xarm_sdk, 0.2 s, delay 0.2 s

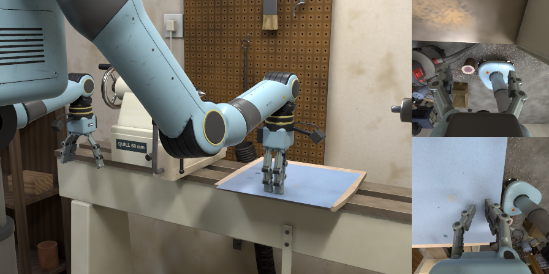R 518 -347 937, 0 1 -100, -100 -1 0, 21. L 502 241 909, 0 0 -100, 0 -100 0, 104. Camera -486 -761 1297, 84 50 -22, 51 -86 0
right.set_servo_cartesian([518.5, -346.9, 937.0, 180.0, 0.3, -89.6])
right.set_gripper_position(171)
left.set_servo_cartesian([501.9, 241.2, 909.4, 180.0, 0.0, 0.0])
left.set_gripper_position(850)

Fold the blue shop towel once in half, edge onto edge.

right.set_servo_cartesian([517.9, -346.6, 936.5, 180.0, 0.3, -90.0])
right.set_gripper_position(172)
left.set_servo_cartesian([501.9, 240.9, 909.4, 180.0, 0.0, 0.0])
